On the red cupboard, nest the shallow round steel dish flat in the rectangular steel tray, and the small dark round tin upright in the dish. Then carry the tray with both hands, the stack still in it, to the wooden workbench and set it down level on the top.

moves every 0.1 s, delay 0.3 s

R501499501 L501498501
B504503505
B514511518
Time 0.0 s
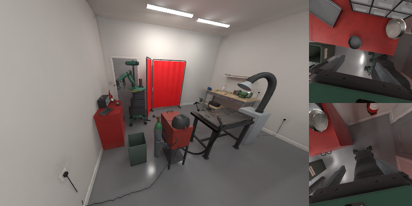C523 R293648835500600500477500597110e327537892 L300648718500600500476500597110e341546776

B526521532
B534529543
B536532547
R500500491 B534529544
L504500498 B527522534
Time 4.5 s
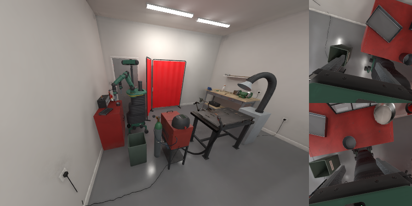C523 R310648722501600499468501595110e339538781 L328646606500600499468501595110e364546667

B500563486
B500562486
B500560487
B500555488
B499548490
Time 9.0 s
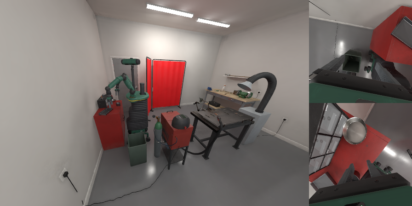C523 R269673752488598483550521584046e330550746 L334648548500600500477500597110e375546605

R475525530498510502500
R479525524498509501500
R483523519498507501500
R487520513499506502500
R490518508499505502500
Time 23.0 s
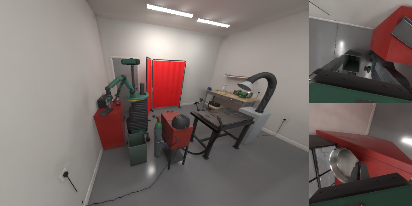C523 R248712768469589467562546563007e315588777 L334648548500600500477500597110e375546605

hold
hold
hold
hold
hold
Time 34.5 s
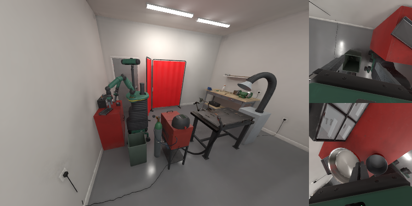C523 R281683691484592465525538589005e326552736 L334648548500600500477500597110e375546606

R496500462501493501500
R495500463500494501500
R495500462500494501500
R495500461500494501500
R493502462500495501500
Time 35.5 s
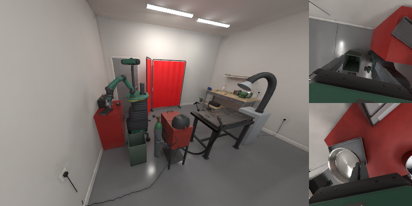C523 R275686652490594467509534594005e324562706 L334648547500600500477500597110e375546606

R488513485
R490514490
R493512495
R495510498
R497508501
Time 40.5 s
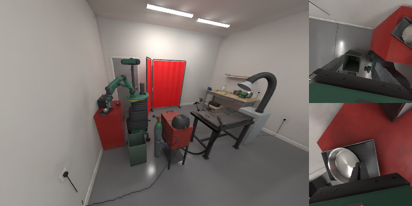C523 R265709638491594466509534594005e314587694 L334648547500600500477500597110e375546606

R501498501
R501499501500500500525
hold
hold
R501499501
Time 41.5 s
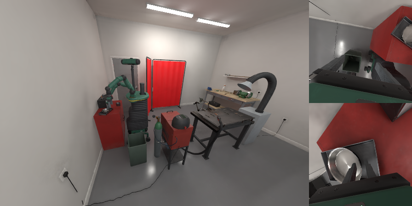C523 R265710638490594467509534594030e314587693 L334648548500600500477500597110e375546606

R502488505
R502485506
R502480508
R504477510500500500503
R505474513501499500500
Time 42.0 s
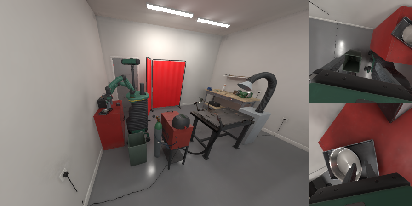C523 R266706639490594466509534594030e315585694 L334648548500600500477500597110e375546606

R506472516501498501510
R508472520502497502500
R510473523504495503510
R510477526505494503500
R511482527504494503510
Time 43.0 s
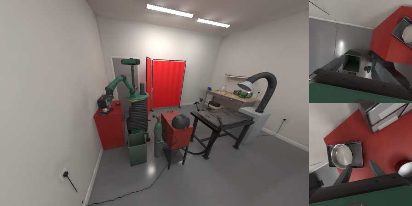C523 R274684659486595473494527596070e326561705 L334648548500600500477500597110e375546606

R516497530504494504510
R517499530504494504500
R517500530505494504511
R516501530505494504500
R516503531504494503504
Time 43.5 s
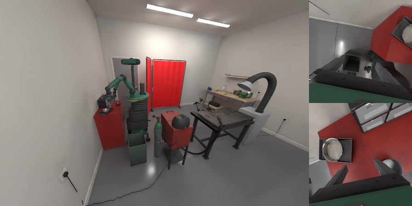C523 R282682674481596478482518597094e332552712 L334648548500600500477500597110e375546606

R515504531504494503500
R514506530505494504500
R513509529505494504500
R512513528504494504500
R509516524504495503500
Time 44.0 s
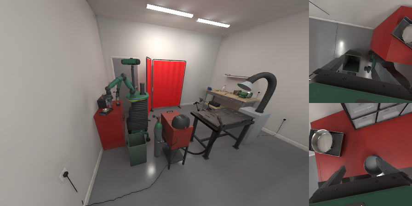C523 R290683690477596483470509595110e336548718 L334648548500600500477500597110e375546606

R505518518503496503500
R502517511502497502500
R500514506
R499510504
R499506503
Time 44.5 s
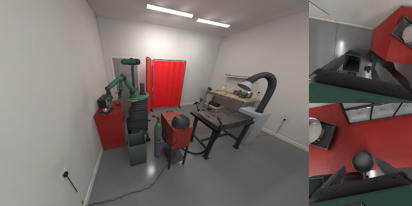C523 R295692701472595487461501592110e331550720 L334648548500600500477500597110e375546605

hold
hold
hold
R500500501
R499502501
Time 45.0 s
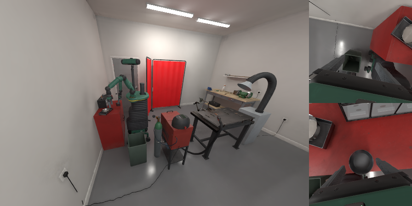C523 R294696702472595488460500592110e326554720 L334648548500600500477500597110e375546605

R498505502
R498508502
R498509501
R498510500
R498509499
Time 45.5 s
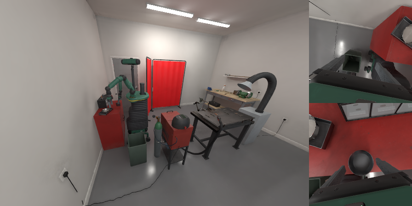C523 R293698702472595488460500592110e325556720 L334648548500600500477500597110e375546605

R498509500
R498509500
R497509501
R498509500
R498509500
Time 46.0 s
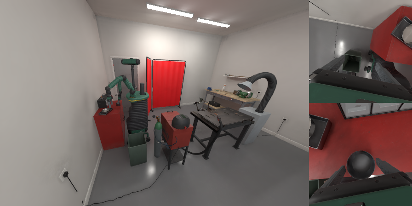C523 R291704702472595488460500592110e319562718 L334648548500600500477500597110e375546606

R499506500
R499503500
hold
hold
hold
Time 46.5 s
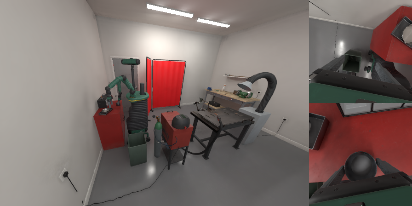C523 R290708701472595488460500592110e316566717 L334648548500600500477500597110e375546606

R500499501500500500460
R500499501500500500460
R501499502500500500460
R501498502500500500490
R501498501500500500490
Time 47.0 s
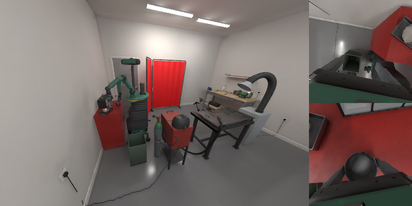C523 R290709701472595488460500592100e316566717 L334648548500600500477500597110e375546606

R501499501500500500490
R501499501
hold
hold
hold
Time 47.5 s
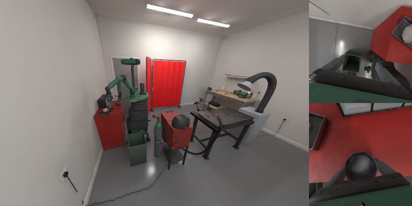C523 R290709701472595488460500592097e316566717 L334648548500600500477500597110e375546606

hold
hold
Re502500493
Re504500487
Re506500485
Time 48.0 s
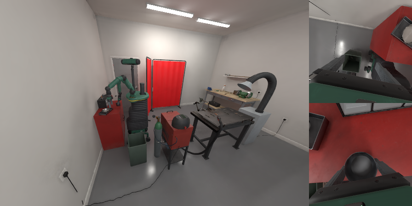C523 R290709701472595488460500592097e316566717 L334648548500600500477500597110e375546606

R501496501
R501492501
R501488501
R501485500
R500480498
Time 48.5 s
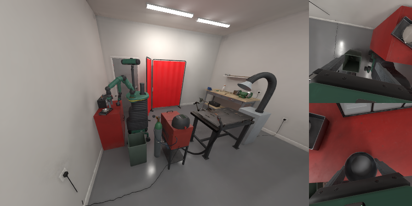C523 R290708701472595488460500592097e318566712 L334648547500600500477500597110e375546606

R499476495
R498475489
R496475484500499500500
R493476478500498500500
R491478473500497500500
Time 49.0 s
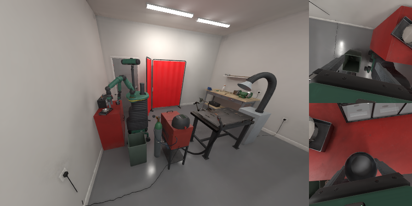C523 R290699699472595488460500592097e324558714 L334648548500600500477500597110e375546606

R490482470499496500500
R490484469499496500500
R489487469500496500500
R489490468500496501500
R488492468499497501500
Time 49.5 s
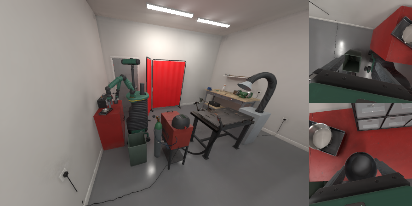C523 R285687684473595486455500589097e334552710 L334648547500600500477500597110e375546606

R488492467499497501500
R488494466499496500500
R489496466500496500500
R489498466500496500500
R488499465499496501500e491515488
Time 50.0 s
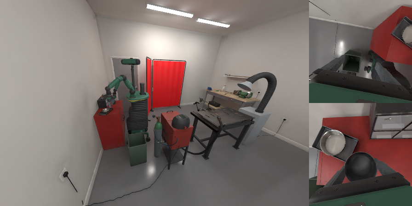C523 R278684666474595485449500586097e335555702 L334648548500600500477500597110e375546606

R488499465499496501500e488516490
R487499467499496501500e488518490
R487500467499496500500e488520489
R487501467499496500500e488522488
R488502466499496501500e488524488
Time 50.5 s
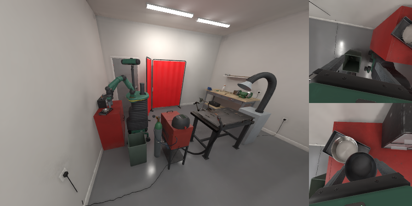C523 R272684649475595483444500583097e331561696 L334648547500600500477500597110e375546606

R489503466499497501500e488526488
R490507468499498501500e487530487
R491511470499498501500e487533487
R492514477e490531489
R494515484e491528492
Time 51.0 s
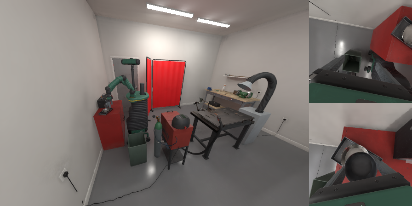C523 R265686630476595482439500579097e325573690 L334648547500600500477500597110e375546606

R497515492e492522496
R499514498
R500510501
R501506502500500500500
R501503503
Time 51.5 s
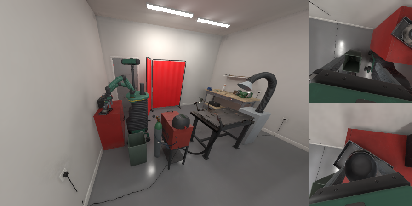C523 R261696620476595481438500578097e320589685 L334648547500600500477500597110e376546606

R501500502
hold
hold
hold
R502500502
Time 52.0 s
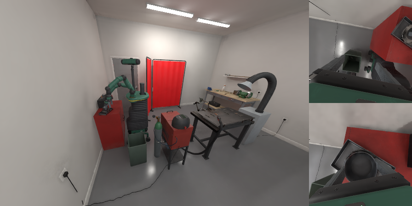C523 R261698620476595481438500578097e319591685 L334648548500600500477500597110e376546606

R502502502
R502503502
R502503502
R502504502
R502504502
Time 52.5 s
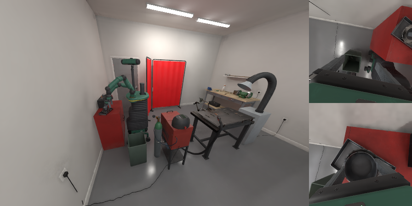C523 R261699621476595481438500578097e319591685 L334648548500600500477500597110e375546606

R502503502
R502503502
R501502502
R501501501
R501501501
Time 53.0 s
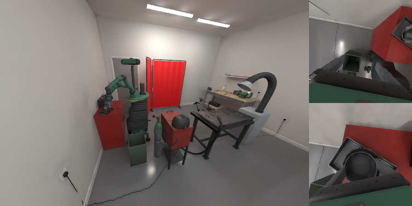C523 R262702621476595481438500578097e319593684 L334648548500600500477500597110e375546606

R501501501
R501500501
R501500501
R502500502
R502500502
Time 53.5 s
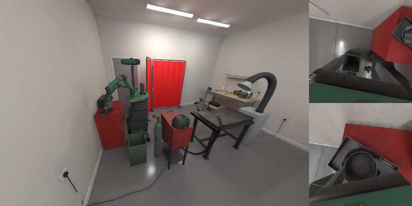C523 R262704621476595481438500578097e319594684 L334648548500600500477500597110e375546606

R501500501e496505503
R501501501
R501498502e502501497
hold
hold
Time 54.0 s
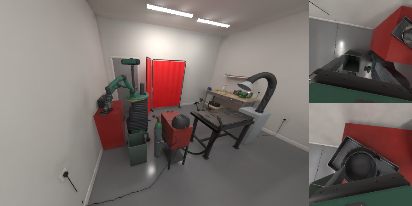C523 R262704621476595481438500578097e319594685 L334648548500600500477500597110e375546606

hold
hold
hold
hold
R500499501500500500514
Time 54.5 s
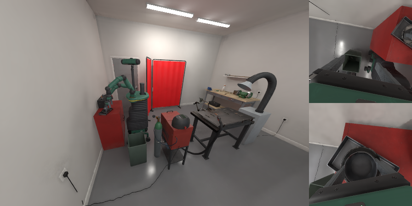C523 R262704621476595481438500578097e319594684 L334648547500600500477500597110e375546606

hold
hold
hold
hold
hold
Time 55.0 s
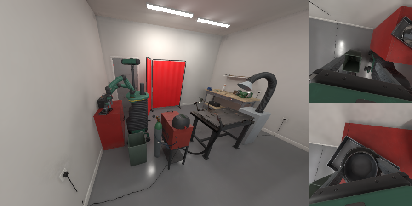C523 R262705621476595481438500578110e319594684 L334648548500600500477500597110e375546606

R501497502 L499499503
R501495502 L496500504500501501495
R502493503 L493501506
R503491503 L490503508500501501494
R503489503 L487505511500502501500
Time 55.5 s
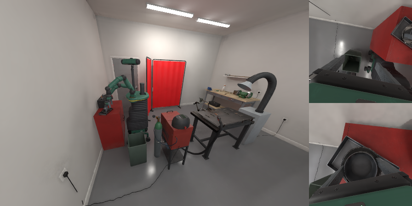C523 R262704621476595481438500578110e319594684 L333648548500600500477500597110e375546606

R504487503 L484506512500502502494
R505486504 L481507513499502502500
R505484504 L479507515499503502493
R506483505 L475508517500503503500
R506481506500500500497 L473509518500503503493
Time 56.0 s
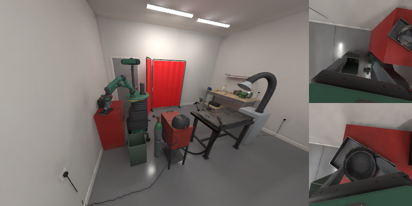C523 R263699622476595481438500578110e320590685 L326651552498600500480499598094e373547606

R505482508500501500500 L472511517500503503500
R505483509500503499489 L473513516499503503493
R505484510500507499500 L474513516499503503500
R506485511500510499490e506488503 L475513517500504503493
R507488513500511499500e504489504 L475512516500504503500
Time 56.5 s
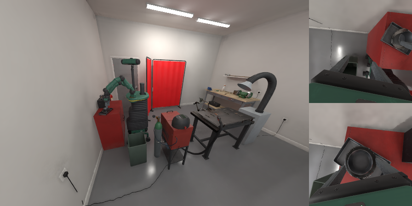C523 R265691624476595481439500579100e322581687 L312657560493600500486499599074e368549606

R507490516501511499490e504490504 L475512516499503503493
R506493518501511499500e504491504 L475512517499503503500
R505496518500511499490e504492503 L475512517500503503493
R505499519500511499500e502494503 L475512517500503503500
R505501519501510499489e502495502 L476514516500503503493
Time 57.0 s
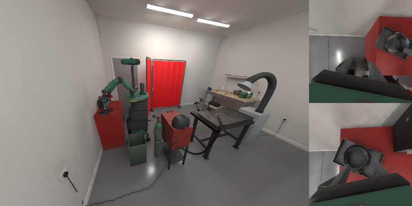C523 R269685631474596487456501590076e326572690 L297666569489599500493499600059e359554605

R504502519501510499500e501497502 L476515516499503504500
R503503518500511499490e501499501 L477517515499503503493
R503506517500511499500e499501501 L478518514500504503500
R503507516501511500490e498502499 L479518514500504503494
R503509515501511500500e497504499 L478518514499503503500
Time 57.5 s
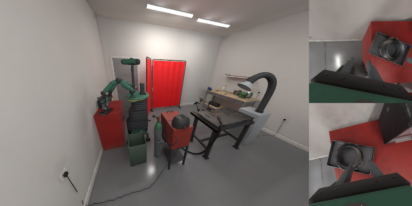C523 R270686641473596492474501597044e327569692 L284675577484599501498499600038e351560605

R504511514500511499500e496506499 L478519514499503503500
R502512513500511499500e496508497 L479519514500503504500
R499512512500511499500 L481518514500503504500
R499513510500510499500 L483519513500503503500
R499513508500509500497 L486520511499503503500
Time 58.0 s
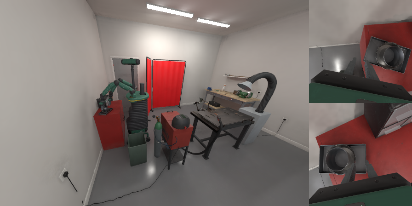C523 R271691647474596497493501600034e327570692 L273685583480598501504499600032e344567605

R499511506500508500500e493512497 L489519509
R500510504500507500500e492511499 L491517508500502502500
R499508504e494510499 L493513506500502502500
R499506503500501500500 L495510505500502502500
R500504503 L497507504
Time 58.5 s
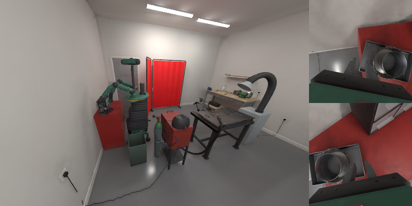C523 R270699651475597502510500600031e325574689 L265696588476597502509500600032e338576605

R500502502 L499505503
L500503503
L501500502
L501498501
hold
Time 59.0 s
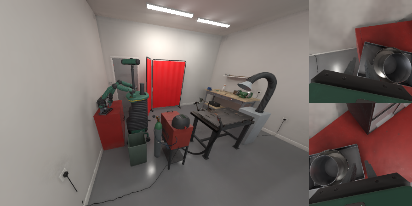C523 R270702652475597503512500599031e323577689 L262701590474597503511500599032e335581604

hold
hold
L501497502
L502496502
L502497502
